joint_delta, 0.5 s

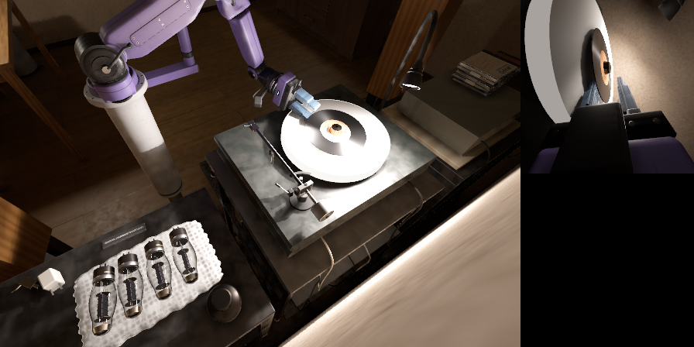R joints -2 -90 65 96 -100 74 71, 328 450 158, 94 27 -21, 20 6 98, 36. Camera 738 29 633, -50 31 -81, 52 85 0

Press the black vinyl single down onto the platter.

R498497504502504503505500
